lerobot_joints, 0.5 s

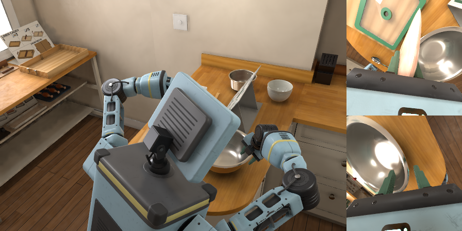R joints 128 20 -107 83 119 -62 62, 545 -8 150, 4 39 -92, -9 -92 -39, 46. L joints 149 55 -112 106 -67 94 99, 450 300 229, 0 1 -100, 78 -63 -1, 23. Torso joints 456. Base. Camera -291 -573 1107, 50 64 -59, 76 -64 -6
{"right_j1.pos": 128.5, "right_j2.pos": 19.6, "right_j3.pos": -106.9, "right_j4.pos": 82.8, "right_j5.pos": 118.9, "right_j6.pos": -61.5, "right_j7.pos": 61.7, "right_grip.pos": 41, "left_j1.pos": 148.6, "left_j2.pos": 54.5, "left_j3.pos": -112.5, "left_j4.pos": 106.0, "left_j5.pos": -67.4, "left_j6.pos": 93.7, "left_j7.pos": 98.8, "left_grip.pos": 20, "t1.pos": 455.8, "forward.pos": 0.0, "left.pos": 0.0, "turn_left.pos": 0.0}

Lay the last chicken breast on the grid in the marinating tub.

{"right_j1.pos": 128.5, "right_j2.pos": 20.8, "right_j3.pos": -107.2, "right_j4.pos": 83.7, "right_j5.pos": 118.9, "right_j6.pos": -61.5, "right_j7.pos": 61.2, "right_grip.pos": 41, "left_j1.pos": 148.7, "left_j2.pos": 54.5, "left_j3.pos": -112.4, "left_j4.pos": 106.0, "left_j5.pos": -67.3, "left_j6.pos": 93.8, "left_j7.pos": 98.9, "left_grip.pos": 17, "t1.pos": 455.5, "forward.pos": -0.1, "left.pos": 0.1, "turn_left.pos": 0.0}
